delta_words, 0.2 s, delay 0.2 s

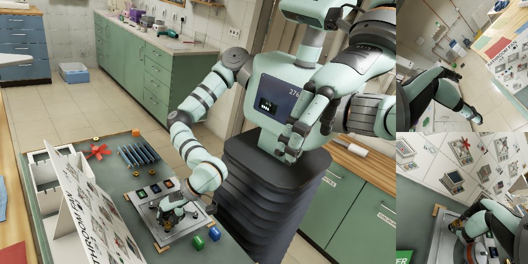R -2 607 503, 0 100 0, -99 0 -12, 7, tips 16 26 104, 13 53 105, 6 38 53. L 152 144 261, 0 100 0, 76 0 65, 81, tips 13 10 103, 18 -89 104, 3 -90 105. Base. Camera 1512, 7 51 86, 99 -14 0

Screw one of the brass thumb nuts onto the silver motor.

R away 1 ccw 36 open 4t500498500i501503500m500500500 L away 1
